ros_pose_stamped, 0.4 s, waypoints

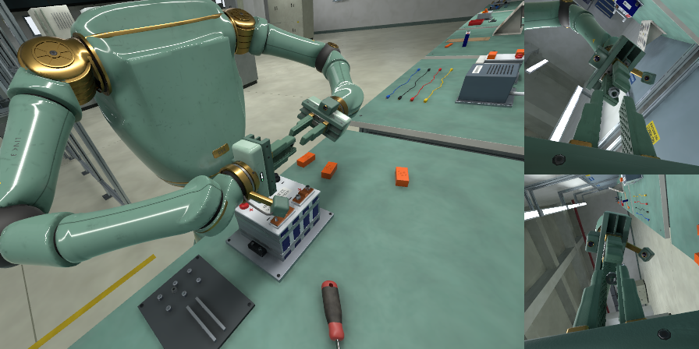R 416 -14 279, 1 100 0, -1 0 -100, 12. L 411 33 280, 0 -100 0, 91 0 -41, 19. Base. Camera 680 -335 504, -61 55 -57, 73 66 -15
right_pose: {position: {x: 0.4160, y: -0.0143, z: 0.2789}, orientation: {x: -0.708, y: 0.006, z: 0.001, w: 0.706}}
right_gripper: {position: 0.0123}
left_pose: {position: {x: 0.4106, y: 0.0331, z: 0.2801}, orientation: {x: 0.385, y: 0.593, z: -0.594, w: 0.384}}
left_gripper: {position: 0.0190}
base: {forward: 0.0000, left: 0.0000, turn_left: 0.000}

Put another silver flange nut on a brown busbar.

right_pose: {position: {x: 0.4157, y: -0.0132, z: 0.2785}, orientation: {x: -0.708, y: 0.005, z: 0.001, w: 0.706}}
right_gripper: {position: 0.0094}
left_pose: {position: {x: 0.4116, y: 0.0310, z: 0.2807}, orientation: {x: 0.384, y: 0.594, z: -0.595, w: 0.382}}
